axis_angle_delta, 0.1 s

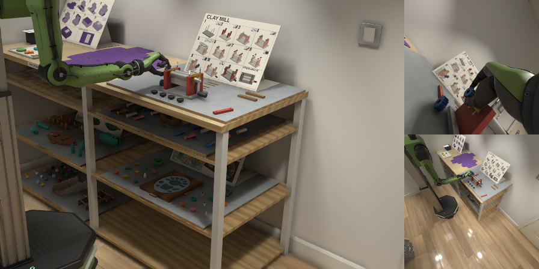R 588 -166 91, 82 -19 -55, 58 25 78, 12, tips 15 28 124, 15 66 125, 7 43 69, -10 40 61. Base. Camera -656 -1830 652, 61 70 -38, 76 -65 3

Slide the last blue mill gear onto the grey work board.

position: -1.1 1.7 -0.4; rotation: -0.20 0.98 0.00 4.4; gripper: 0.0; thumb: 0.1 0.8 -0.2; index: 0.1 -0.6 -0.1; middle: 0.0 0.0 -0.2; ring: 0.0 0.0 -0.2
base: 0.0 0.0 0.0
